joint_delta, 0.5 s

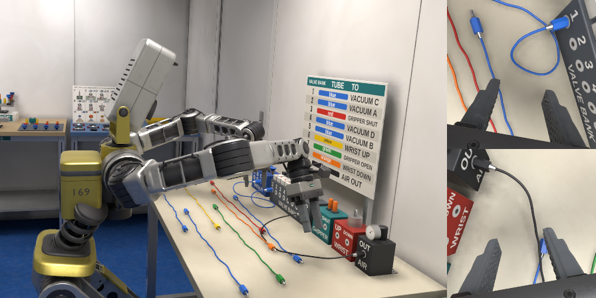R joints 121 43 -118 87 -91 92 -84, 521 -329 98, 15 -38 -91, -85 -52 8, 51. L joints 109 15 -100 79 -91 98 -59, 525 97 96, 23 29 -93, 86 -51 5, 51. Torso joints 240. Base. Camera -87 -1348 521, 31 93 -19, 95 -31 6

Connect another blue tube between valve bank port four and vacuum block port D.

R491473495511549530748509 L508561459527549542656509 T501 B500500500
